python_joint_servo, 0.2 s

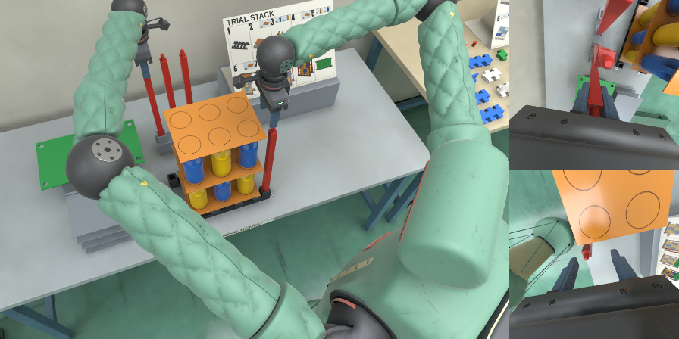R joints 112 47 -95 126 -72 90 13, 586 -136 1164, 0 0 -100, 91 -41 0, 60. L joints 110 12 -112 62 -65 84 110, 971 -8 1135, 0 0 -100, -91 42 0, 20. Torso joints 671. Base. Camera 149 414 1997, 34 -40 -85, -71 -70 4
right.servo_j([1.954, 0.827, -1.660, 2.208, -1.262, 1.573, 0.224])
right.gripper.move(0.060)
left.servo_j([1.915, 0.209, -1.959, 1.079, -1.130, 1.463, 1.920])
left.gripper.move(0.020)
torso.move(0.671)
base.move(0.000, 0.000, 0.000)

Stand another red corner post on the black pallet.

right.servo_j([1.967, 0.794, -1.651, 2.074, -1.243, 1.616, 0.132])
left.servo_j([1.945, 0.222, -1.950, 1.093, -1.117, 1.489, 1.923])
left.gripper.move(0.000)
